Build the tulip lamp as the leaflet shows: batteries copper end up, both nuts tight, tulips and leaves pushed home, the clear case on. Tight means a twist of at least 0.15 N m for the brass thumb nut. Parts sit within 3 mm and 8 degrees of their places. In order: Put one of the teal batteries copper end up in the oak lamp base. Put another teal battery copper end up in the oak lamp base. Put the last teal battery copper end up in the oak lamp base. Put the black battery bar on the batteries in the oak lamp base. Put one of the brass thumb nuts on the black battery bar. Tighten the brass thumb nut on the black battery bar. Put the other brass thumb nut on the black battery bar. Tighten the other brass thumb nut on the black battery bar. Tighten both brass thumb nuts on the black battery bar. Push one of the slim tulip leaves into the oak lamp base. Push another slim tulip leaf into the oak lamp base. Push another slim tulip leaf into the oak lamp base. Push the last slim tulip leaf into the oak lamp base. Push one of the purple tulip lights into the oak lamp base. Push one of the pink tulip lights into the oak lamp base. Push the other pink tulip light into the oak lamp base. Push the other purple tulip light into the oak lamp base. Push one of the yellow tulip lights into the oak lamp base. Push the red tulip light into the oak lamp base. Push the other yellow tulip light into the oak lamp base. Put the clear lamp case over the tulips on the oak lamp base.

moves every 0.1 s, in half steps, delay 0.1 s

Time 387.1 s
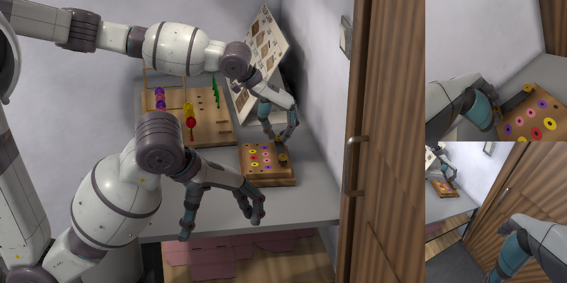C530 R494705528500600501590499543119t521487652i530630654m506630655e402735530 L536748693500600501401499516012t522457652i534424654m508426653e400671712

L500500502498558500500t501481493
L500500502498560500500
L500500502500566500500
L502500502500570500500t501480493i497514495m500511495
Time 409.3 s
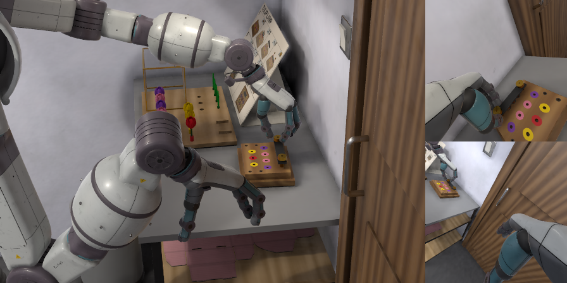C530 R494705527500600501590499543119t521487652i530630654m506630655e402735530 L535748693499600499403499524020t521462652i533422654m508422653e402663715

L498500500500446498500
L498500500502442500500
L498502500502438500500
L500500498502434500500
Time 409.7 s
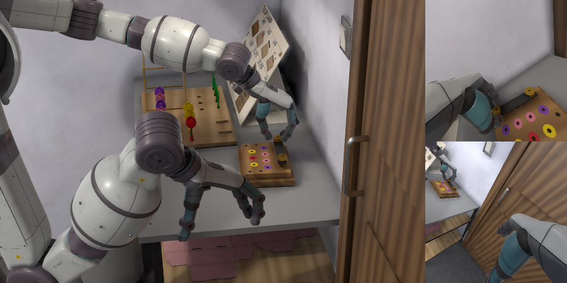C530 R494705528500600501590499543119t521487652i530630654m506630655e402735530 L535748692500600499402500483023t521463652i534420654m508420654e401664715

L500502500502426500500m501501500e517526471
L502500498502410502500
L504500498502398502500e554530437
L504504498502392502500m500501500
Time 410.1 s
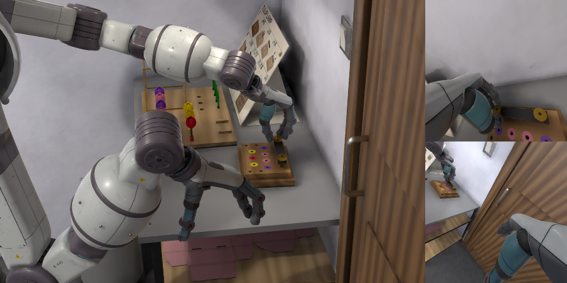C530 R493705528500600500590499543119t521487652i530630654m506630655e402735530 L535747692500600498430499429022t521463652i534420654m509420654e407670707

L504506498504392502500e581520407
L504506498504392502500
L506502503504396504500
L502504504504406504500
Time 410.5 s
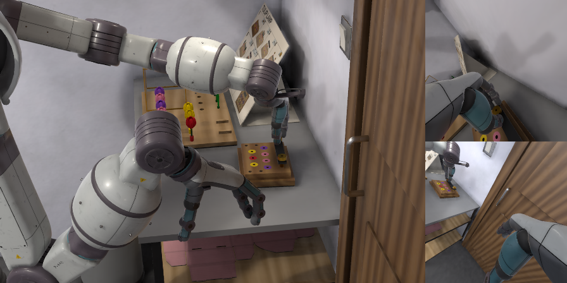C530 R494705528500600500590499543119t521487652i530630654m506630655e402735530 L536749692502600498499498400022t521463652i534420654m509421654e423674687

L500500502504430504500t500501500m500499500
L498502502504464504500e539482449
hold
Lt500501500
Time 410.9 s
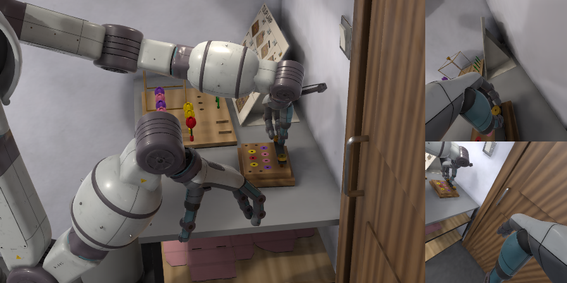C530 R494705527500600500590499543119t521487652i530630654m506630655e402735530 L536749693501600499531499405023t521464652i534420654m509420654e432671675

L498498500t500501501i500499501
Lt500499501i500502501m500502501
L498500500500504500500t500497501i500504501m500504501
L498502500500506500500t500495500i500506499
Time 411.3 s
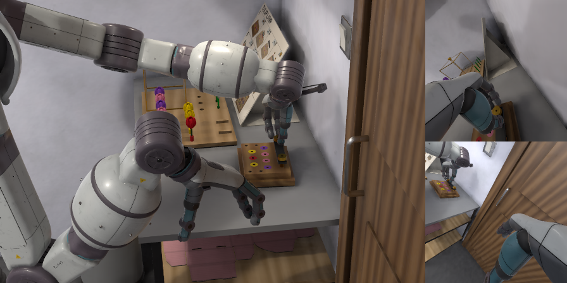C530 R494705527500600501590499543119t521487652i530630654m506630655e402735530 L536748692500600500529500404022t521464653i534422655m509422655e431671676

L498502500500508500500t500495500i500505499m500505500
L500500500500518500500t501494498i499504498m500503498
L500500498500534500500t501485495i499507497m500507496
L498500496500560500500t502476491i498511496m499510494
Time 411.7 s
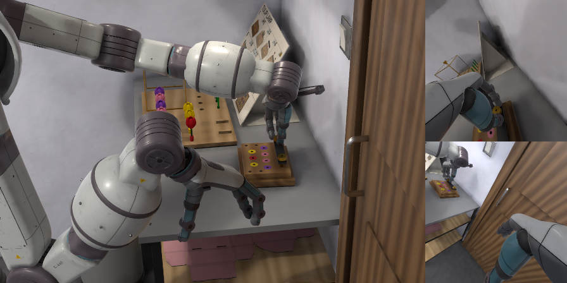C530 R494705527500600501590499543119t521487652i530630654m506630655e402735530 L536749692500600500516500401016t522461653i533425654m509424654e428673680

L494498495500588500500t502474491i498512496m499511495e425504602
L492498497500608500500t503472490i497515495m499514494
L492498499498616500500t503472489i497516494e410484612
L492498499496614498500i497517494m500514494e417476599
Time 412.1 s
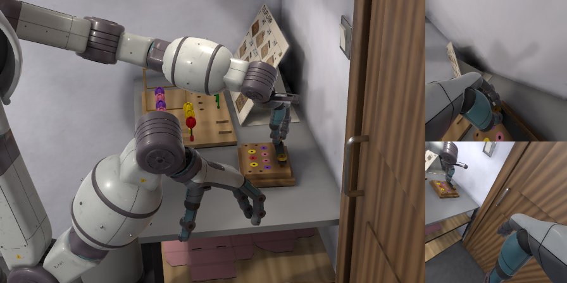C530 R494705528500600501590499543119t521487652i530630654m506630655e403735530 L535749692499600501447501415012t522458652i534425654m508425654e412672701

L494498501496610498500t502475490i497516494m500513494e428470582
L496498502496604498500t502478492i497516495m500512495e450456566
L498500502496588500500t502479492i497515495
L500500502496574500500t502480493i497514495m499511495
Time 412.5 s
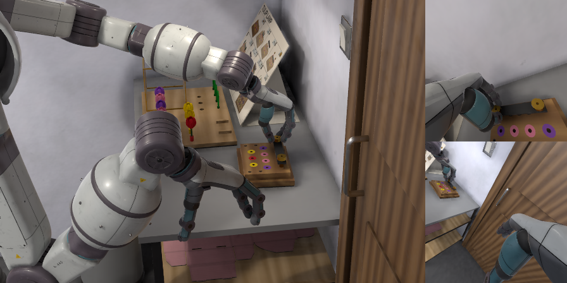C530 R494705528500600501590499543119t521487652i530630654m506630655e402735530 L535749693499600501404500472012t521458652i534425654m509425654e402664714

L502500502496564500500t502482494i498513496
L500498502498558500500t502482494i498512496m499510496e505478509
L500498502498554500500
L502498502498552500500t502483494
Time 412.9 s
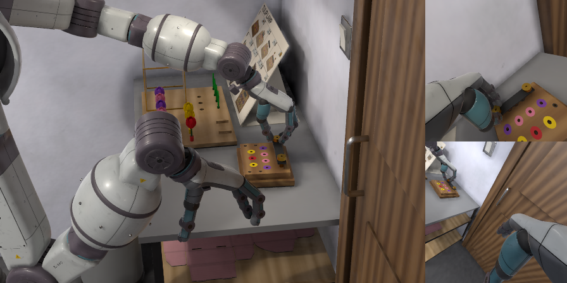C530 R494705528500600501590499543119t521487652i530630654m506630655e402735530 L535749693500600501401500516012t521458652i534426654m508425654e402660716

L502498502498552500500m500509496
L502498504498552500500
L502498504498556500500
L502500504500562500500
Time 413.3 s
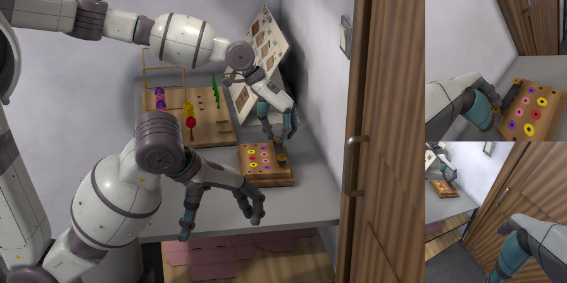C530 R494705528500600501590499543119t521487652i530630654m506630655e402735530 L535749693500600500415500552013t521459652i534426654m508425654e406664711

L504500502502566500500
L504500502502564502500
L504500500500560502500t502481494
L504500498500556502500
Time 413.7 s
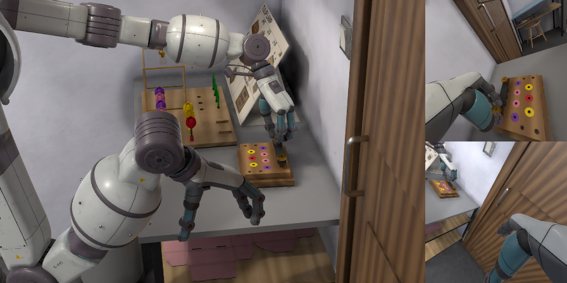C530 R493705528501600500590499543119t521487652i530630654m506630655e402735530 L535749693501600500447501585013t521459652i534426654m508426654e419665698

L504500498502536502500
L502500496502514502500
L500498498
hold
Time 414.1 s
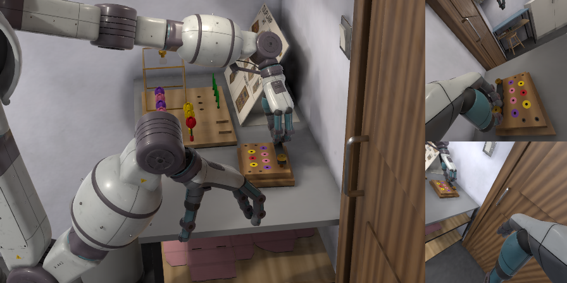C530 R494705528500600501590499543119t521487652i530630654m506630655e402735530 L535749693501600499461501592013t521459652i534426654m508426654e427662690

Lt502485495i498509497m500506497
L500498498502498502500t501494498i499503499m500502499
L500496498500494500500t500501500i500499500m500499500
L500496500500488500500
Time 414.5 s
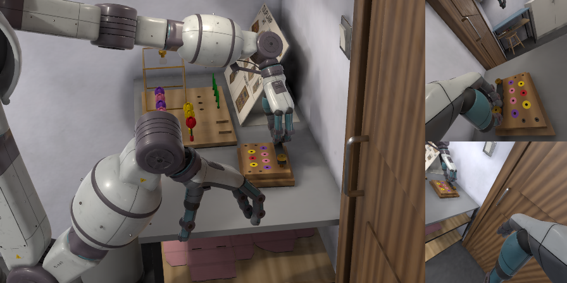C530 R494705527500600501590499543119t521487652i530630654m506630655e402735530 L536749692500600500460500591015t520461653i534426654m508425654e427662691

L500494502500480500500i500499500m500499500
L500494504500458500500t501500500i500499500m500499500
L496496504500438500500t500502500i500497500m500497500e414514585
L496498502498430498500t500503500
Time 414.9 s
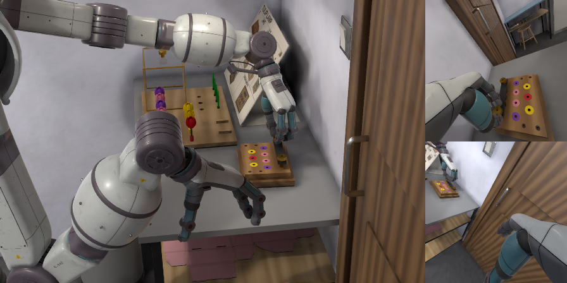C530 R494705527500600501590499543119t521487652i530630654m506630655e402735530 L536748693499600501436498576018t521462653i535423655m508423654e416665702

L498498500498432496500t500502500i500498500
L498502498498436498500i499499499e447488553
L498502498498440498500
L498500498498442498500e469488529
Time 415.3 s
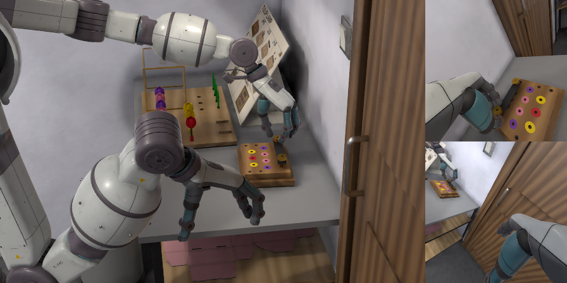C530 R494705528500600501590499543119t521487652i530630654m506630655e403735530 L535748693499600500408499539022t521464653i534421654m508421654e405662714

L498500498498444498500i500499500m500499500
L496500498500446498500i500499501
L496504498500444500500
L498500500500440500500t501501501m501499501
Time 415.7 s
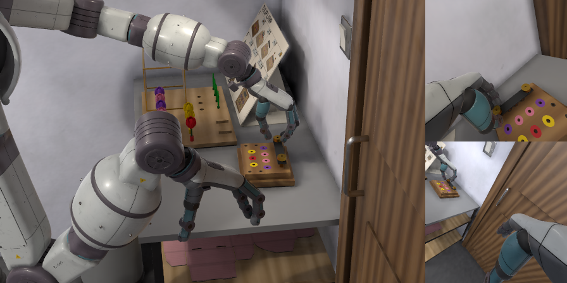C530 R493705528500600501590499543119t521487652i530630654m506630655e402735530 L535748692500600499400500499023t521464653i534420654m508420654e401662716

L500500500502436500500
L500500500502432500500
L500502498502420500500e525528464
L502502498502406502500m500501499
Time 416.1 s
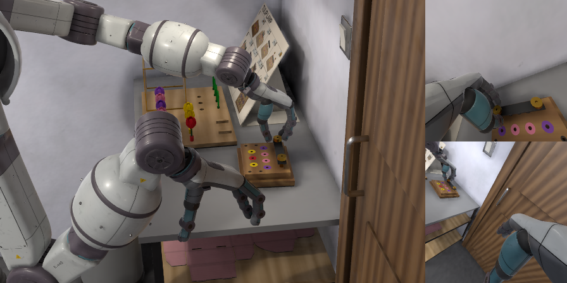C530 R493705528500600501590499543119t521487652i530630654m506630655e402735530 L535748692500600498413499451025t521465654i534420655m509419655e403667712

L504502496504396502500e563528429
L504506496504392502500
L504508498504392502500e585518399
L504506500504392504500e593506386
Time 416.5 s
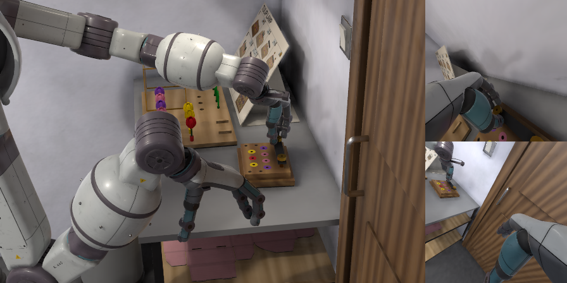C530 R494705528500600500590499543119t521487652i530630654m506630655e403735530 L535748692502600498471498404025t521465654i534420655m509420654e416673696

L504502502504402504500
L502504502502416504500
L500502502504446504500
L498500500504478504500
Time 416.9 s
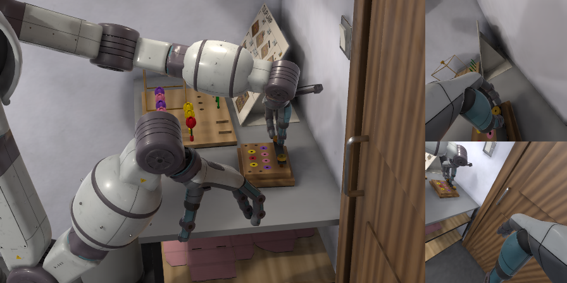C530 R494705527500600500590499543119t521487652i530630654m506630655e403735530 L536748692502600499529498404025t521465654i534420655m509420654e431672677

hold
hold
hold
L500500500
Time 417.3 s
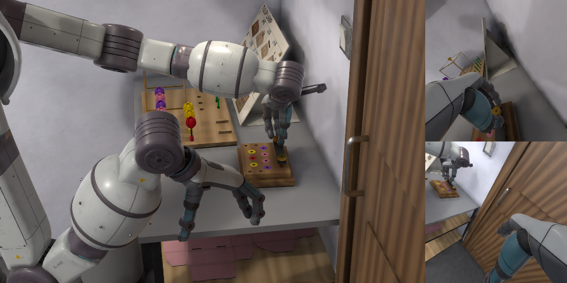C530 R493705528500600500590499543119t521487652i530630654m506630655e403735530 L536749693500600500530500405025t522465654i534420655m509420654e431672675

hold
L500498502
hold
hold
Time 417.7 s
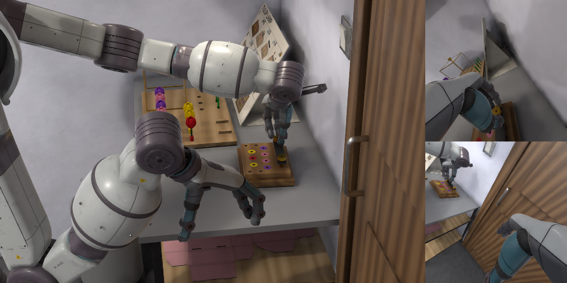C530 R494705528500600501590499543119t521487652i530630654m506630655e403735530 L536748693500600500530500405025t522465654i534420655m509420654e432671676

hold
L498500500500502500500t500498499i500502500m500501500
L496500500500506500500i500505500m500504500
L496500502500508500500i500505500
L498500502500510500500t499500500i500505500m500504500
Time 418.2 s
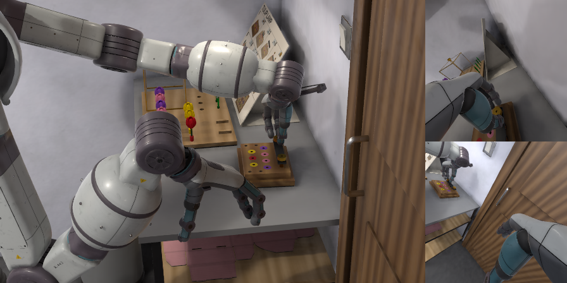C530 R494705527500600501590499543119t521487652i530630654m506630655e403735530 L535748693500600500528500404022t522464653i534423655m509422654e430672677

L500500500500526500500t499499500i500501500m500499500
L498500498500548500500t500491498i499503499m499502499e461504559
L496500496498578500500t502479494i498508497m499507497
L494500495498602500500t503469489i497515494m499513494e416496611
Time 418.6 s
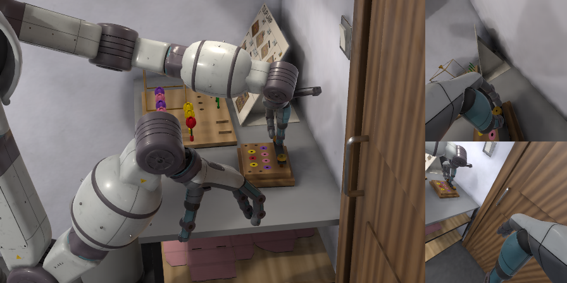C530 R494705527500600501590499543119t521487652i530630654m506630655e403735530 L536748692500600501503501400018t522462653i534425655m509424654e422673688

L490502497498614500500t503471489i497517493m499513494
L490500501498616498500t501472489i497518493m499513494e412480605
L492500501498610498500i497519493e424474588
L494500501496602498500t500474490m500512495e443460571
